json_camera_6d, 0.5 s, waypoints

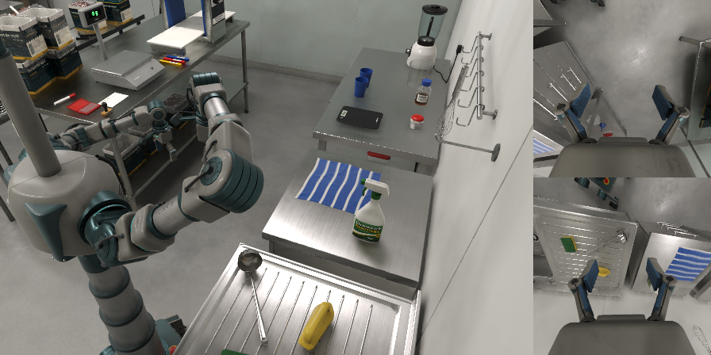R -139 -44 1031, 1 76 65, 20 -64 74, 77. L -430 -97 1640, 0 76 65, -71 -45 54, 96. Base. Camera 1079, 0 -76 -65
{"right": {"position": [-0.139, -0.044, 1.031], "rotation": [-0.980, -0.125, 0.157, 0.201, -0.637, 0.744], "gripper": 0.077}, "left": {"position": [-0.430, -0.097, 1.640], "rotation": [-0.708, 0.458, -0.538, -0.706, -0.455, 0.542], "gripper": 0.096}, "base": [0.000, 0.000, 0.000]}

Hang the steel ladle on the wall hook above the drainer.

{"right": {"position": [-0.083, 0.119, 1.089], "rotation": [-0.713, -0.452, 0.536, 0.701, -0.462, 0.543], "gripper": 0.069}, "left": {"position": [-0.430, -0.097, 1.640], "rotation": [-0.708, 0.458, -0.537, -0.706, -0.456, 0.541], "gripper": 0.096}, "base": [0.000, 0.000, 0.000]}
